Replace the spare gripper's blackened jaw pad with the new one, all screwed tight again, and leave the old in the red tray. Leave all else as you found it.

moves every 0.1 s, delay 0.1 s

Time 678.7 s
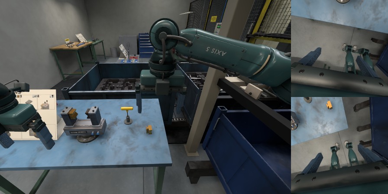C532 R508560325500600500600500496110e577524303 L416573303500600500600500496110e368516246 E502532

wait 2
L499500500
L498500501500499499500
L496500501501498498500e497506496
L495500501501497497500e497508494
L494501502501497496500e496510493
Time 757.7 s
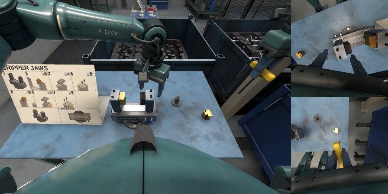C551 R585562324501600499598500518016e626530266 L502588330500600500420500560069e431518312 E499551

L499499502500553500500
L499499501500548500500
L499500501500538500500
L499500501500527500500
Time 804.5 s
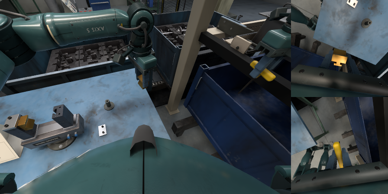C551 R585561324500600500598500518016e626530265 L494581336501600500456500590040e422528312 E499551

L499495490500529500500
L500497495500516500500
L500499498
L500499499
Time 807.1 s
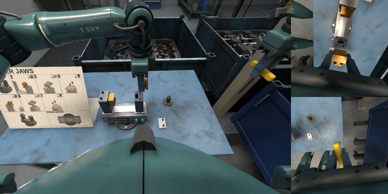C551 R585561324501600500598499518016e627530266 L493579331501600500501500600040e421528312 E499551

B499509509
B500504504
hold
hold
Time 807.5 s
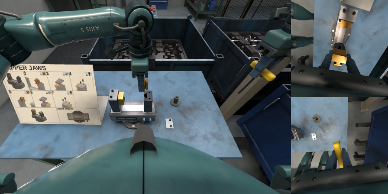C551 R585561324501600500598499518016e627530266 L493579331501600500501500600040e421528312 E499551

hold
hold
L497509499500500494500
L495519499500500488500
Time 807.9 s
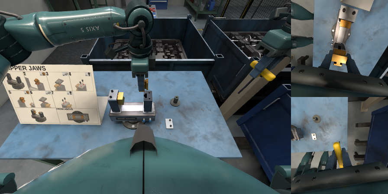C551 R585561324500600500598500518016e626530266 L493579331501600500501500600040e421528312 E499551

L493522499499500486500
L495519499500500487500
L498513499500500492500
L499506500
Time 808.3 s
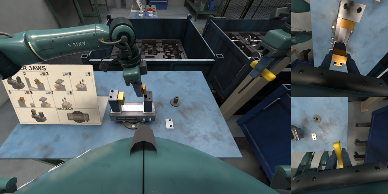C551 R585561324500600500598500518016e626530265 L491588330519598500500500600040e409537308 E499551

L500503500
L500502500
L500501500
hold
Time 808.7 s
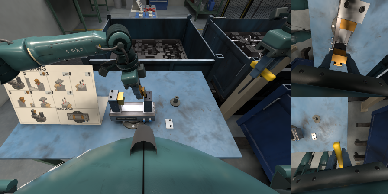C551 R585561324501600500598500518016e626530265 L491590330521598500500500600040e408539308 E499551

hold
hold
L500501500
L501503500
L501504500
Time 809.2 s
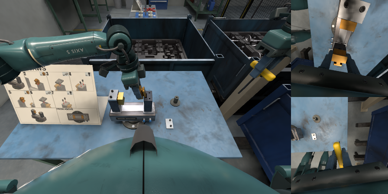C551 R585561324501600500598500518016e626530265 L491591330521598500500500600040e408539308 E499551

L500503500
L500502500
L500501501
L500501502
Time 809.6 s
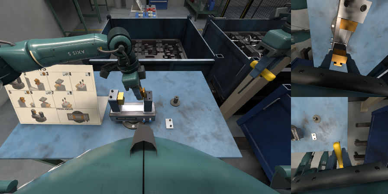C551 R585561324501600500598500518016e626530266 L491592331521598500501500600040e408540308 E499551

L500501502
L500501502
L500500502
L500500500
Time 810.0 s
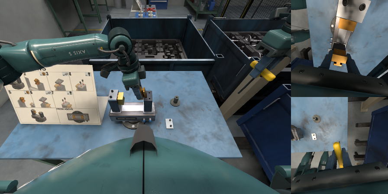C551 R585561324501600500598500518016e626530265 L491592331521598500501500600040e408540308 E499551

L501500499
L502500499
L503499499
L503498500500500504500
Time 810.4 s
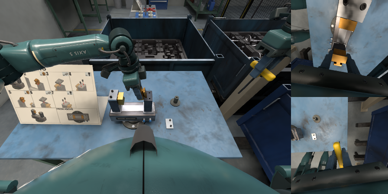C551 R585561324501600500598500518016e626530265 L492593331520598500500500600040e409540308 E499551

L504498500500500508500
L504498500500501510500
L503498500500501509500
L503498500500500507500
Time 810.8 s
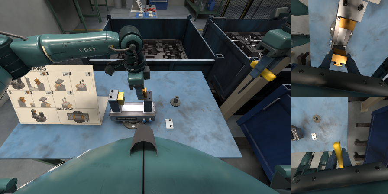C551 R585561324501600500598499518016e626530266 L492592331507600500500500600040e415537311 E499551

L503499500500500506500
L502501500
L501503501
hold
